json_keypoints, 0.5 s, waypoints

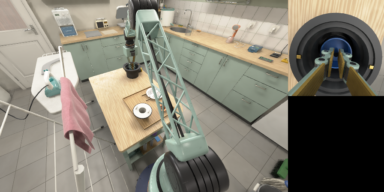R 987 -262 78, 0 0 -100, 0 -100 0, 12. Camera 49 167 687, 60 -37 -71, -53 -85 0
{"arm": {"points": [987.6, -262.4, 197.8, 987.1, -245.8, 77.8, 987.0, -278.2, 77.7]}}

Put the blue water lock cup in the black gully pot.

{"arm": {"points": [987.2, -263.2, 187.7, 987.1, -253.2, 67.7, 987.1, -273.2, 67.7]}}
